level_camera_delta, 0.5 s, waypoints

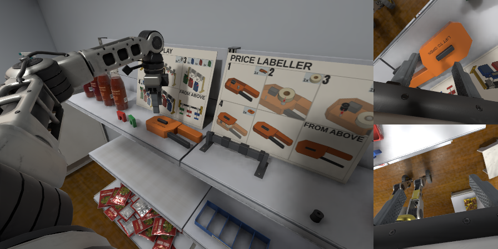R 518 132 -73, 0 100 0, 76 0 -65, 110. L -107 253 535, 0 100 0, 0 0 100, 60. Base. Head 41 32. Camera 376, 0 53 85, 100 0 0

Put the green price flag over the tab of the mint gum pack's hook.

R500500500 L383532551500431500500
